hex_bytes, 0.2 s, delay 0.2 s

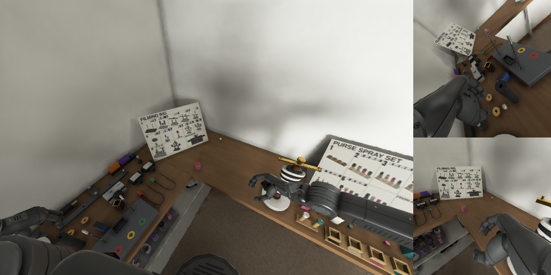R 195 532 273, -57 82 -3, -6 0 100, 41, tips 14 19 124, 24 75 125, 6 74 125, -10 41 66, -22 40 59. L -588 606 161, 0 100 0, -57 0 -82, 23, tips 15 -28 124, 24 -66 125, 6 -66 125, -10 -40 67, -21 -39 60. Base. Head 15 42. Camera 1495, 0 66 75, 100 0 0

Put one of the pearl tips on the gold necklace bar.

8008008008008008009308008008008008008008008008008008008008008008008407DD9737FF7FE792C44800800800800800800800800800800800800800800800800800800800800
